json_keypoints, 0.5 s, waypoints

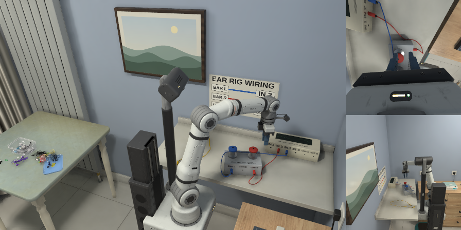R 371 368 209, 0 0 -100, 36 -93 0, 29. Base. Camera 467 -901 1144, -37 76 -53, 91 40 -6
{"arm": {"points": [371.2, 368.1, 328.6, 361.8, 391.2, 208.7, 379.7, 345.4, 208.5]}, "base": [0.0, 0.0, 0.000]}

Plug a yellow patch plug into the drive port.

{"arm": {"points": [325.9, 323.0, 341.4, 327.0, 347.5, 221.4, 324.1, 298.9, 221.3]}, "base": [0.3, 0.0, 0.000]}
